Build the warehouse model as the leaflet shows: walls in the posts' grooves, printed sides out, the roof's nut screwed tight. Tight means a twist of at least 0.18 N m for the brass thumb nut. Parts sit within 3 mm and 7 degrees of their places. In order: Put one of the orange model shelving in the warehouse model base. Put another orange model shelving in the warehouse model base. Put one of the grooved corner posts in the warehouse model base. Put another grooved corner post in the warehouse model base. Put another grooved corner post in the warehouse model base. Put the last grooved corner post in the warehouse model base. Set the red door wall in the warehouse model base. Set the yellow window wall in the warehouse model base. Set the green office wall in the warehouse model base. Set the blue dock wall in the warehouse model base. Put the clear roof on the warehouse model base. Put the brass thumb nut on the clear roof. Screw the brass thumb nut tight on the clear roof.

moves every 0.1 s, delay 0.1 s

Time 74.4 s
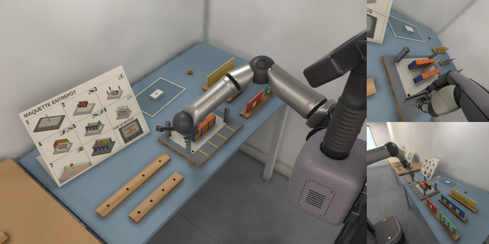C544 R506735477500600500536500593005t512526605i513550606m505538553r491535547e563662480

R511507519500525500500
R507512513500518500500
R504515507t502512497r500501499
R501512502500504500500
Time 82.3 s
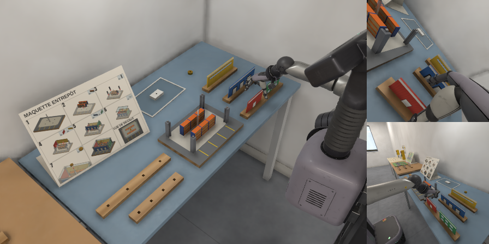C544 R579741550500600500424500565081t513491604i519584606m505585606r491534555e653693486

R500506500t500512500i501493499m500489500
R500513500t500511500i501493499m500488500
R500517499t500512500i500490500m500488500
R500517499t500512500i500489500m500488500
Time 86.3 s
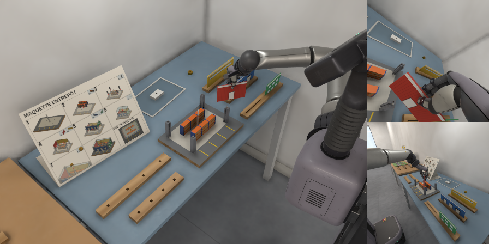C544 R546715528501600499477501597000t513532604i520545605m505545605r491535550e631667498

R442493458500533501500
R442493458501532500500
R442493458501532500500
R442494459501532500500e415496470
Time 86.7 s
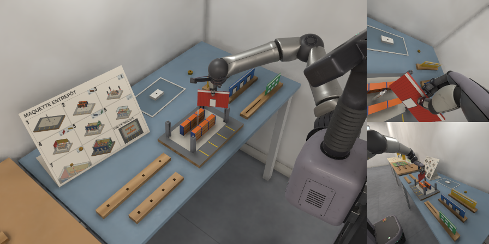C544 R527713515500600500514500599000t513532604i520545605m505545605r491535550e602653496

R441495459500532501500e418506464
R442497459500532501500
R447504461500528501500
R456515467500523501500e440522455
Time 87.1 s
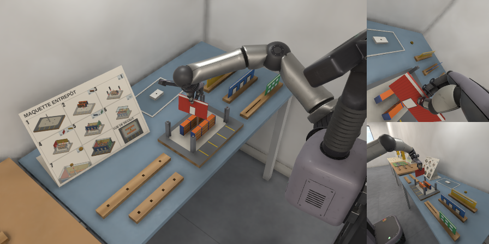C544 R508712502500600500550500587000t513532604i520545605m505544605r491535550e574653485

R470523477500516500500
R484524488
R494519495501504501500
hold
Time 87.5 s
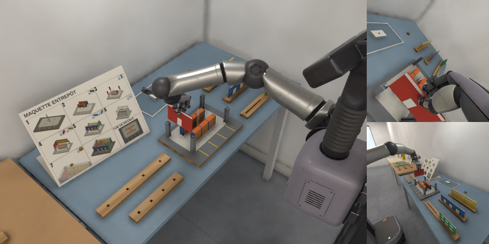C544 R498719495500600500564500577000t513532604i520545605m505544605r491535550e557661473

R501504500
R501500500500500500500
hold
hold
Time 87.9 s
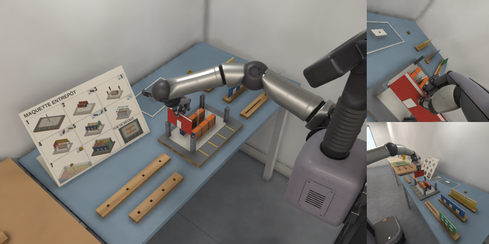C544 R498721495500600500565500576000t513532604i520545605m505544605r491535550e556662472

R500500499502499498500
R500501499504497496500
R500503498504497496500
R500504498
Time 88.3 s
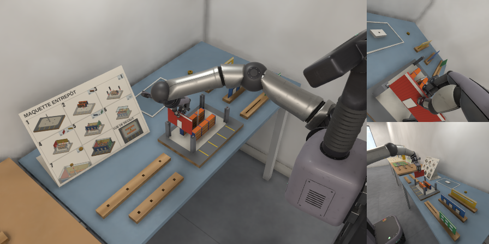C544 R498722495503600503563496577000t513532604i520545605m505544605r491535550e555663471

R501504498
R501504499
hold
hold
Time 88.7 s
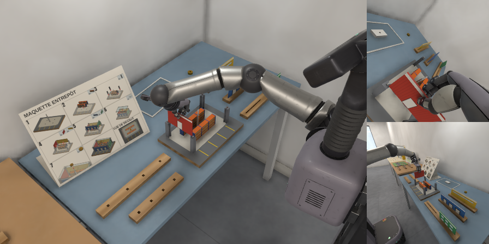C544 R498723495504600504563495578000t513532604i520545605m505544605r491535550e555663471

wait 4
R501499499
R502498499
hold
hold
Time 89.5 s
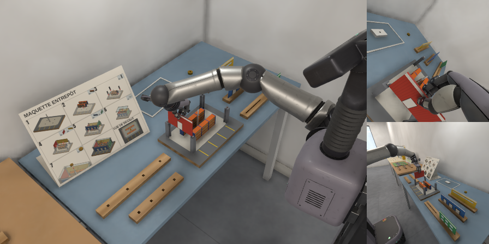C544 R498723495504600504563495578000t513532604i520545605m505544605r491535550e555663471

hold
R500500499500500499500
hold
R499501498
R500501499
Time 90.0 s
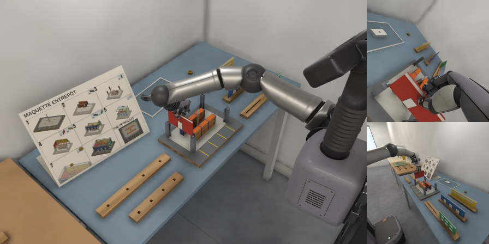C544 R498723495504600504563494578000t513532604i520545605m505544605r491535550e555664471

R500501499
R501501499
R500502499
R500502498
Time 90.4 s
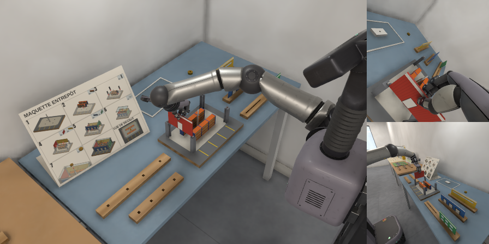C544 R498724495505600504563494578000t513532604i520545605m505544605r491535550e554664471

R500502498
R500502498
hold
hold
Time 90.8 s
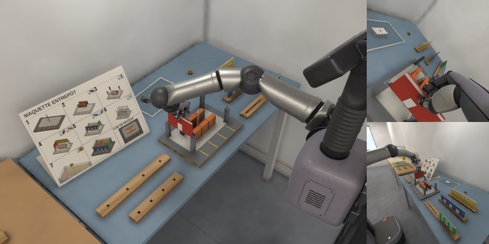C544 R498725495505600504563494578000t513532604i520545605m505544605r491535550e554665470

hold
R500508499
R500517500
R501528499
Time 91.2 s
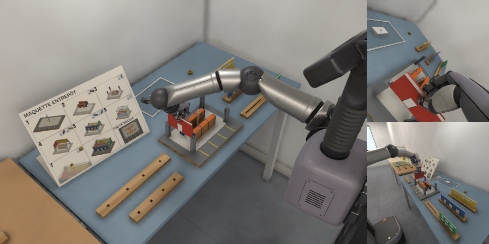C544 R498727495505600504563494578000t513532604i520545605m505544605r491535550e554665470

R501534499e498521501
R501535499
R500532499
R500525499t500505499m500496498r500500499
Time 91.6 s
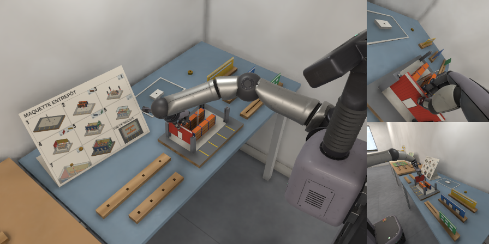C544 R498738495505600503563494578000t513532604i520545605m505544605r491535550e553671470

R500519498
hold
hold
R501500499
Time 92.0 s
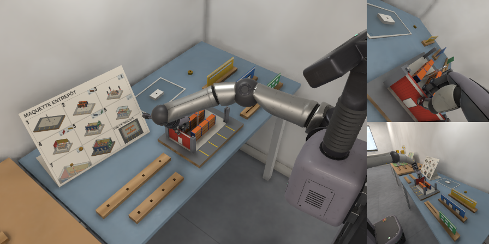C544 R498744495505600503563494578001t513531605i520545605m506544605r491535549e552676469

hold
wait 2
Rt500503499i499498499m500498499
R500498499t499500500i500499500m500499500
R501497499t500498500i500502500m500502500
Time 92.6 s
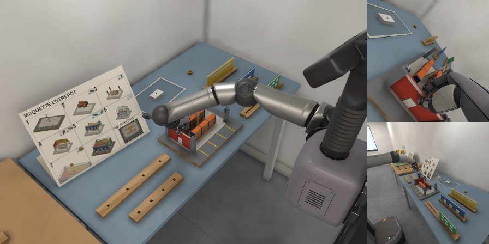C544 R498744495505600504563494578001t513531605i520545605m506544605r491535549e552676469

R501496499t500497500i500503500m500503500
R501495499t500496500i500504500m500504500
R500492499t500493500i500508500m500509500r500500502
R500485500t500492500i500511500m500512500r500499504
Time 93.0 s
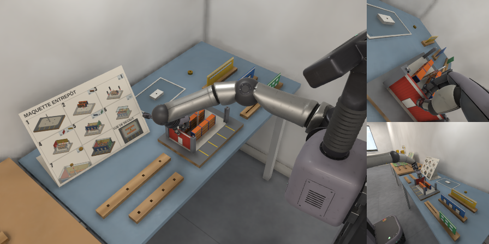C544 R498743495505600504563494578007t513528605i520548605m506547606r491535549e552675469

R500476500r500499504
R500469500r500499504
R501467499m499501500
R501476499
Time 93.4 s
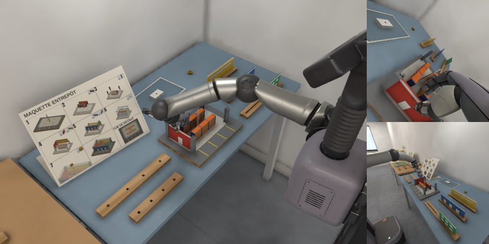C544 R498736495505600504563494578025t513520605i520558605m506559606r491533554e553670470

hold
hold
R500498499
hold
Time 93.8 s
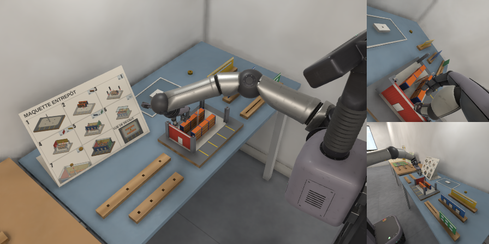C544 R498731495505600504563494578026t513520605i520559605m505559606r491533555e553668470

hold
B503498501
B512493504
B524485508
B536477512
